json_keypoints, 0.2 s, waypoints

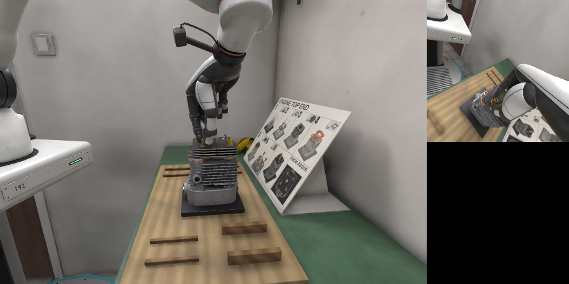R 565 109 1004, 0 0 -100, -60 80 0, 11, tips 21 44 177, 22 90 179, 9 62 105, -14 57 94, -30 56 85. Base. Camera 686 -410 1144, -18 94 -28, 98 18 -1
{"arm": {"points": [564.5, 108.8, 1124.4, 574.0, 96.3, 1004.4, 555.5, 120.8, 1004.3], "thumb": [20.8, 43.9, 176.5], "index": [21.5, 89.8, 178.6], "middle": [8.9, 62.0, 105.3], "ring": [-13.8, 57.4, 93.9], "little": [-30.1, 55.7, 84.5]}, "base": [0.0, 0.0, 0.000]}

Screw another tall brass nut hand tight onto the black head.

{"arm": {"points": [564.3, 109.0, 1124.3, 571.4, 99.8, 1004.3, 557.8, 117.7, 1004.2], "thumb": [21.8, 48.9, 176.5], "index": [22.5, 82.8, 178.6], "middle": [9.2, 62.2, 105.0], "ring": [-13.8, 57.4, 94.1], "little": [-30.5, 55.6, 84.5]}}
